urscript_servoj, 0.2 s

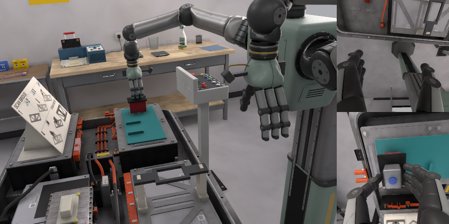R joints 119 62 -136 72 -75 18 7, 519 -578 227, 0 0 -100, -1 100 0, 47, tips 0 -33 145, 23 32 147, 0 32 147, -23 32 147. L joints 164 59 -123 143 -84 47 -104, 310 273 436, 0 -1 -100, 0 -100 1, 126, tips 0 76 145, 23 -74 147, 0 -74 147, -23 -74 147. Torso joints 918. Base. Camera 637 835 741, -18 -90 -41, -97 22 -6
servoj([2.0726, 1.0899, -2.3756, 1.2606, -1.3040, 0.3215, 0.1166]) # right
rq_move(160) # right
set_thumb([0.000, -0.033, 0.145]) # right
set_index([0.023, 0.032, 0.147]) # right
set_middle([0.000, 0.032, 0.147]) # right
set_ring([-0.023, 0.032, 0.147]) # right
servoj([2.8685, 1.0378, -2.1429, 2.4988, -1.4690, 0.8286, -1.8212]) # left
rq_move(0) # left
set_thumb([0.000, 0.076, 0.145]) # left
set_index([0.023, -0.074, 0.147]) # left
set_middle([0.000, -0.074, 0.147]) # left
set_ring([-0.023, -0.074, 0.147]) # left
set_torso([0.918])
set_base([0.000, 0.000, 0.0000])

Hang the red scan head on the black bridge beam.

servoj([2.0689, 1.0908, -2.3741, 1.2612, -1.3002, 0.3201, 0.1182]) # right
rq_move(177) # right
set_thumb([0.000, -0.029, 0.144]) # right
set_index([0.023, 0.029, 0.146]) # right
set_middle([0.000, 0.029, 0.146]) # right
set_ring([-0.023, 0.029, 0.146]) # right
set_base([0.000, 0.000, -0.0002])
